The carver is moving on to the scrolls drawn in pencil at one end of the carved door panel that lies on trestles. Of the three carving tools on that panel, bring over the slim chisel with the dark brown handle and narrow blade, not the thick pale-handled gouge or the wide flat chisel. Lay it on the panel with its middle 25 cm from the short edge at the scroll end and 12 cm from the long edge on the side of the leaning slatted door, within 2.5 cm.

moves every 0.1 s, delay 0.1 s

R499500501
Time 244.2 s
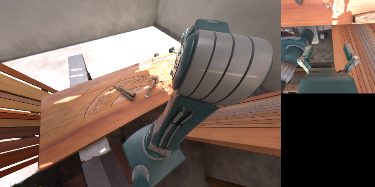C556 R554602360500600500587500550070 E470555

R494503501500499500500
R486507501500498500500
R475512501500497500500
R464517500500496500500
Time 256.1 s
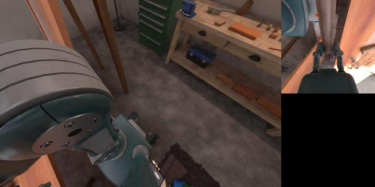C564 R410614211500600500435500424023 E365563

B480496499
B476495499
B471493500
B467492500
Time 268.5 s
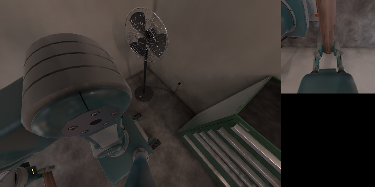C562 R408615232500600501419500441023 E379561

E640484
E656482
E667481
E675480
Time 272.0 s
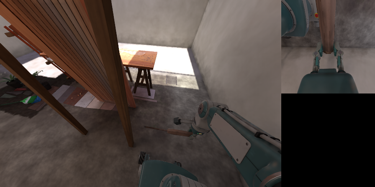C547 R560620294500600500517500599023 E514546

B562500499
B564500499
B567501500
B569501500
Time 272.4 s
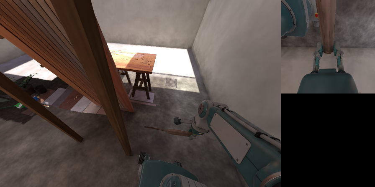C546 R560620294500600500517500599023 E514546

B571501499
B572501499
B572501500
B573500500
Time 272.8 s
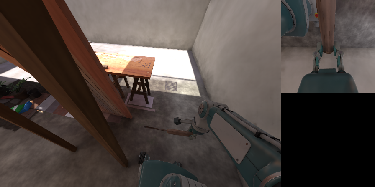C547 R560620294500600499517500599023 E514546

B573500500
B573501499
B574501499
B574501500
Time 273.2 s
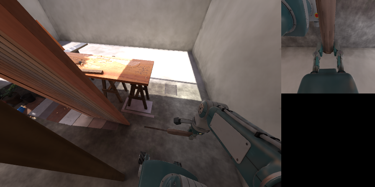C546 R560620294500600500517500599023 E514546

B571501500
B569500499
B569500499
B566500500
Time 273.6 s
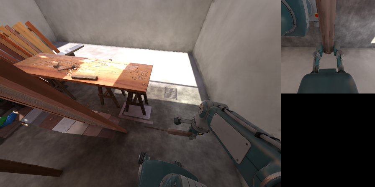C547 R560620294500600499517500599023 E514546

B563501500
B560501500
B558501500
B555500499
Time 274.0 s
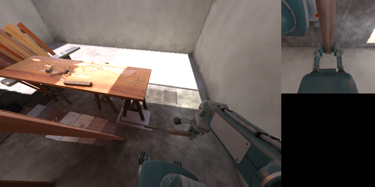C547 R560620294500600499517500599023 E514546

B551500499
B547500500
B543501500
B539501500
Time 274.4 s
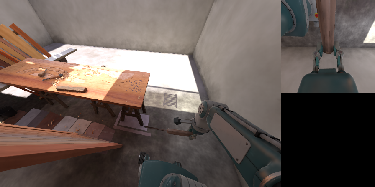C547 R560620294500600499517500599023 E514546

B534501500
B529500500
B524500500
B519500499
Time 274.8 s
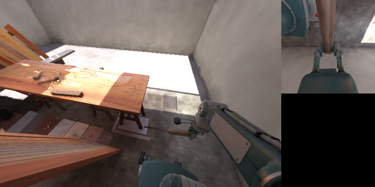C547 R560620294500600499517501599023 E514546

B515500499
B510500500
hold
hold
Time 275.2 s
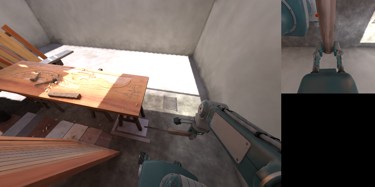C547 R560620294500600499517501599023 E514546

hold
hold
R493500506
R485502514
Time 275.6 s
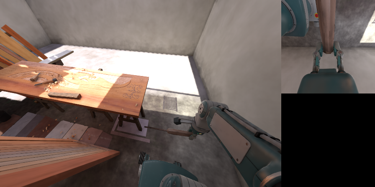C547 R559620295500600500517500599023 E514546

R477505523
R470507530
R465508533501501501500
R463508535
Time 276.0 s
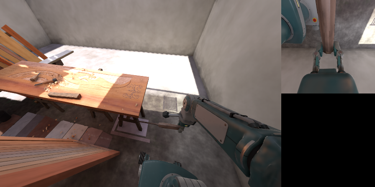C547 R548623306501600499517501599023 E514546

R463507537
R464507538
R463508538500501501500
R463508537
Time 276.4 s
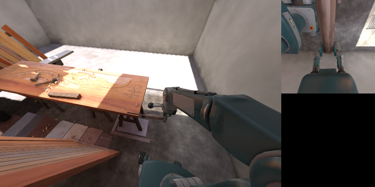C547 R532627323501600499518501598023 E514546

R463508537501501501500
R463507538
R463507539
R465508538
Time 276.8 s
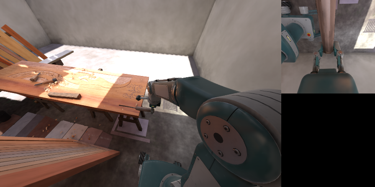C547 R515631339501600499519501598023 E514546

R464508537501501501500
R463507536
R463507536
R464508537
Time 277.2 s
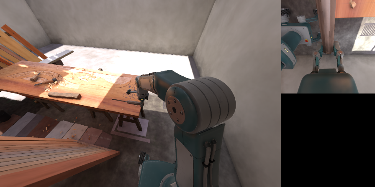C547 R499635356501600499520500598023 E514546

R463509535501501501500
R461511535
R462515534501501501500
R465520532
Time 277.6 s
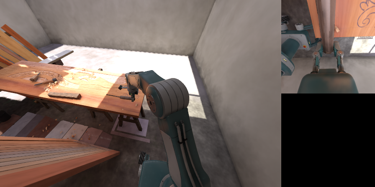C547 R482640372501600500521500598023 E514546

R469526531
R473531530
R481535522
R487536514
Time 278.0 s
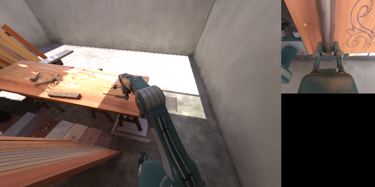C547 R469653385501600500521500598023 E514546

R494529507
R499521503
R501514500
R501510499
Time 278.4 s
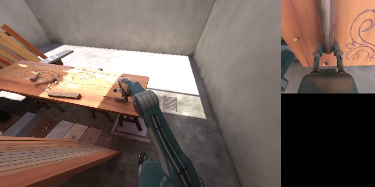C547 R467666388500600500521500598023 E514546

R501504499
hold
hold
R501499499500501500515
hold
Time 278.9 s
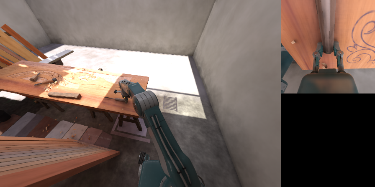C547 R467668388500600500522500598023 E514546

hold
hold
R501493499500500500512
R501484500
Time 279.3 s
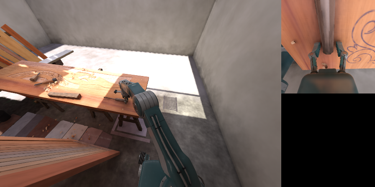C547 R467668388500600500522500597038 E514546

R502471499
R502460495
R504454488500500500520
R508453480
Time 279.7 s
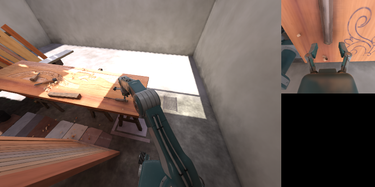C547 R467657388500600500522500597050 E514546

R512456474
R514461472
R513469475
R509478482
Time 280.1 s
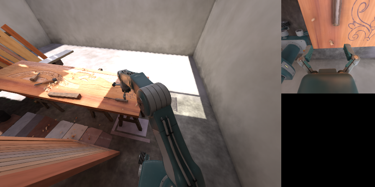C547 R471639378499600501522499597070 E514546

R505487489
hold
hold
hold
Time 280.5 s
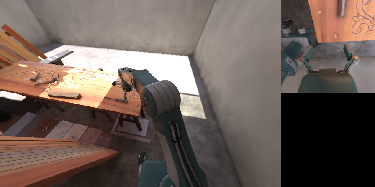C547 R474633373500600500522500597070 E514546

R501498499
hold
hold
R501497498
R501496497
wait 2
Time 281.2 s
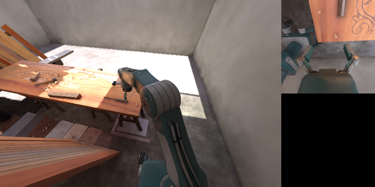C547 R474633373500600500522500597070 E514546

hold
hold
hold
hold
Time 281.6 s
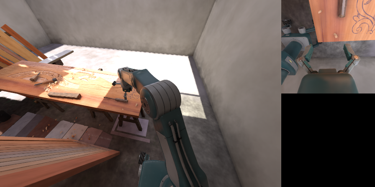C547 R474633372500600500522500597070 E514546

hold
hold
hold
hold
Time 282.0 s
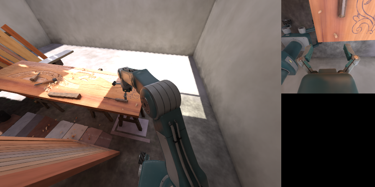C547 R474633373500600500522500597070 E514546

done
